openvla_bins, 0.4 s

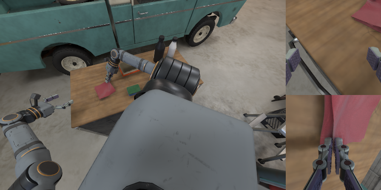R -274 -114 745, -48 67 56, -61 21 -77, 3. L -495 22 609, 29 -44 85, 94 29 -17, 106. Camera 636, 0 -47 -88

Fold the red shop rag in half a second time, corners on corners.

129 126 126 126 127 133 30 128 128 128 128 128 128 255
